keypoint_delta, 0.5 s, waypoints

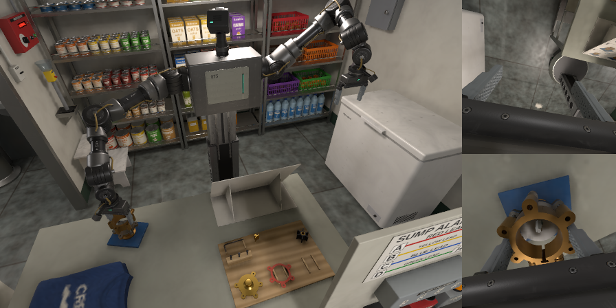R -526 909 666, 0 100 0, -99 0 11, 80. L 529 542 1046, 0 100 0, -97 0 -26, 110. Base. Camera 1023, -2 63 78, 100 4 0

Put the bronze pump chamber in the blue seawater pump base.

R501511501489500501509499498 L501500501 B500500500
